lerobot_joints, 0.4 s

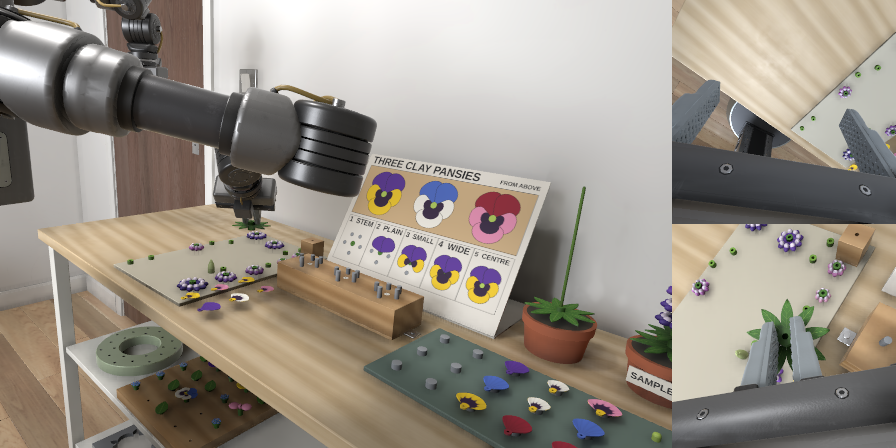R joints 69 59 -79 130 -46 -34 -74, 522 -217 142, 60 42 -68, 56 -83 -1, 13. L joints 125 18 -120 82 -78 35 167, 583 214 316, 0 0 -100, 34 -94 0, 110. Torso joints 704. Base. Camera -183 -893 399, 81 53 -26, 56 -82 6
{"right_j1.pos": 69.1, "right_j2.pos": 58.8, "right_j3.pos": -78.5, "right_j4.pos": 129.8, "right_j5.pos": -45.6, "right_j6.pos": -34.1, "right_j7.pos": -73.6, "right_grip.pos": 12, "left_j1.pos": 125.3, "left_j2.pos": 18.3, "left_j3.pos": -120.3, "left_j4.pos": 81.5, "left_j5.pos": -78.1, "left_j6.pos": 35.5, "left_j7.pos": 167.5, "left_grip.pos": 100, "t1.pos": 704.4, "forward.pos": 0.0, "left.pos": 0.0, "turn_left.pos": 0.0}

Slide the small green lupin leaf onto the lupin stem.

{"right_j1.pos": 72.2, "right_j2.pos": 67.7, "right_j3.pos": -74.9, "right_j4.pos": 124.8, "right_j5.pos": -48.8, "right_j6.pos": -28.6, "right_j7.pos": -70.2, "right_grip.pos": 7, "left_j1.pos": 125.3, "left_j2.pos": 18.3, "left_j3.pos": -120.3, "left_j4.pos": 81.6, "left_j5.pos": -78.1, "left_j6.pos": 35.4, "left_j7.pos": 167.6, "left_grip.pos": 100, "t1.pos": 704.5, "forward.pos": 0.0, "left.pos": 0.0, "turn_left.pos": 0.0}
